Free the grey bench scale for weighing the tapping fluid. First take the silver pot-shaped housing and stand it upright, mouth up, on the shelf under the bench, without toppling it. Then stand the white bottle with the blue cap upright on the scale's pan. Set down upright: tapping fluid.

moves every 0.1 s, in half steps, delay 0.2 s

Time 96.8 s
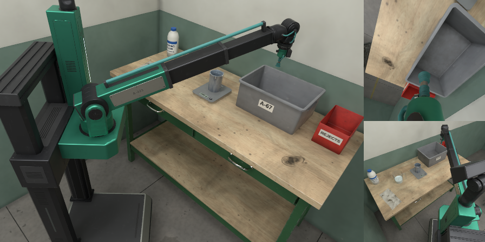C538 R622648557500600500497500600040e600607550

hold
R494506509504500499500
R484518519511502498500
R470534537521506498500
R456548554531508498500
R443556568539512500500
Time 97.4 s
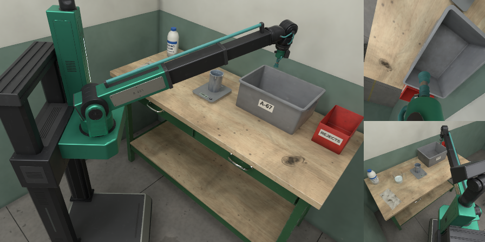C538 R619652561501600508499492600040e596611550

R430562579546516504500
R426558580548518506500
R422554579551520509500
R423544572548522512500
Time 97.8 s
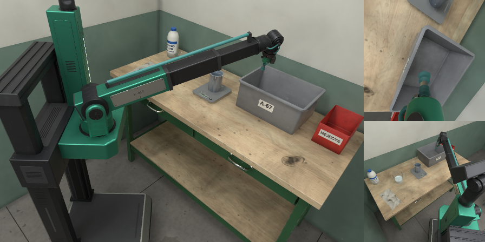C538 R606664577501593537510463592040e582625551

R425538566548524516500
R428532558547524520500
R430528552546524522500
R433524545544524526500
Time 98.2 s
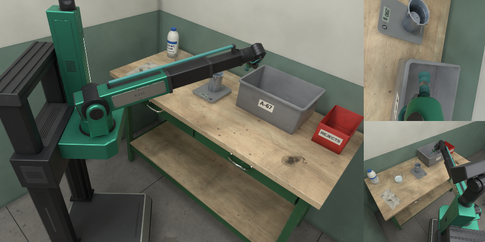C538 R588673592501573569532435569040e567640550

R434522541541524527500
R442518533539524529500
R445518527538522531500
R448516522538522535500
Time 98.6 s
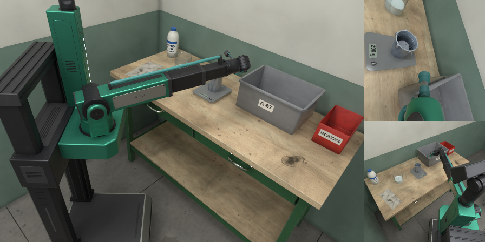C538 R577677599502553585553428544040e553654549

R451518518535524536500
R456518513533524536500
R460518508533522538500
R465520501531522539500
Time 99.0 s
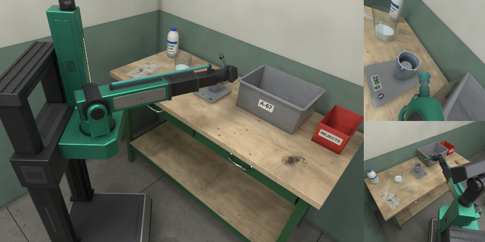C538 R565681604507528596578439512040e540666547

R468524497531522539500
R470526496528522541500
R473530492528522541500
R474540488528522543500
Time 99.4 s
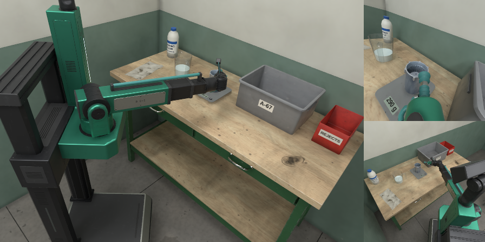C538 R559686603517511598593464488040e529677545

R477556485526522542500
R479574483521518537500
R481588486515514528500
R486578489509508516500
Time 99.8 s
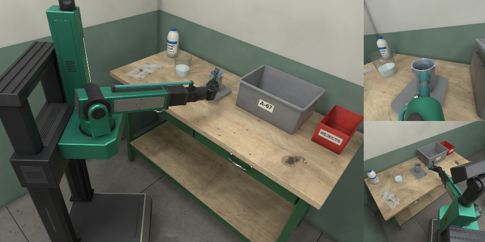C538 R554696600528501596596492472040e519691543

R493552494503504507500
R497528497
R498512500
R500504500
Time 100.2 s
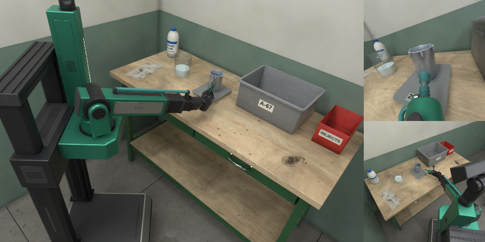C538 R552709599532500595595500468040e515702542

hold
R500500500
hold
R500500500500500500460
R502500511
R507502526
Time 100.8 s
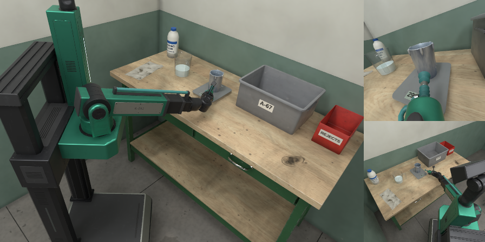C538 R552709599532500595595500468040e515702542

R512504539
R513506546
R513504546
R511502543
